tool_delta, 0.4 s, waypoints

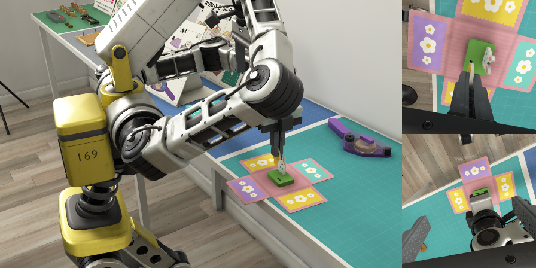R 92 390 999, 0 100 0, -32 0 95, 110. L 161 615 1045, 0 100 0, 92 0 39, 3. Base. Camera 713, -3 47 88, 100 5 0

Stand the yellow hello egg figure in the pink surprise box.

R500500500 L489504523500499500501 B500500500
